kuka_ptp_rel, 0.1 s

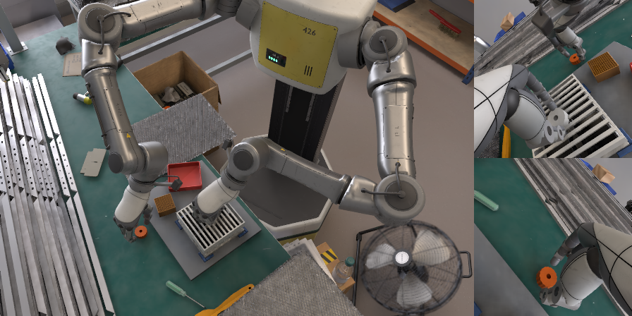R joints 88 46 -102 85 -122 48 -100, 707 -141 28, 0 0 -100, 100 -3 0, 26, tips 14 21 134, 16 80 136, 7 47 80, -11 44 72. L joints 64 42 -74 121 36 -75 72, 591 15 85, -1 1 -100, -91 41 1, 16, tips 15 -27 134, 16 -72 135, 7 -48 68, -11 -47 60. Torso joints 660. Base. Camera 977 303 1026, -51 -28 -82, -51 86 2

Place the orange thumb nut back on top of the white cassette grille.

R: PTP_REL {A1 -0.24, A2 -0.20, A3 -0.01, A4 -0.13, A5 -0.29, A6 -0.05, A7 0.21}
R: GRIP(25.7)
L: PTP_REL {A1 -0.15, A2 -0.09, A3 -0.09, A4 -0.12, A5 -0.21, A6 0.08, A7 0.00}
L: GRIP(1.2)
